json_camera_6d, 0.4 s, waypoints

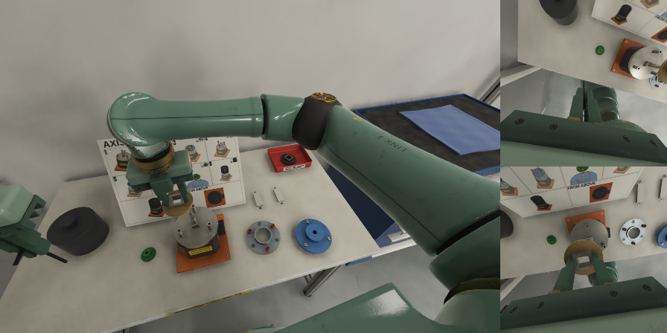R -173 74 453, 0 69 72, 96 -21 20, 32. L -348 132 315, 0 69 72, 95 -22 21, 4. Base. Camera 629, 0 -69 -72
{"right": {"position": [-0.173, 0.074, 0.453], "rotation": [-0.287, -0.690, 0.665, 0.958, -0.210, 0.196], "gripper": 0.032}, "left": {"position": [-0.348, 0.132, 0.315], "rotation": [-0.305, -0.689, 0.658, 0.952, -0.219, 0.213], "gripper": 0.004}, "base": [0.000, 0.000, 0.000]}

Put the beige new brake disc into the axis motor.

{"right": {"position": [-0.174, 0.074, 0.452], "rotation": [-0.292, -0.689, 0.664, 0.956, -0.212, 0.202], "gripper": 0.000}, "left": {"position": [-0.348, 0.132, 0.315], "rotation": [-0.306, -0.689, 0.657, 0.952, -0.220, 0.212], "gripper": 0.000}, "base": [-0.002, 0.000, -0.041]}
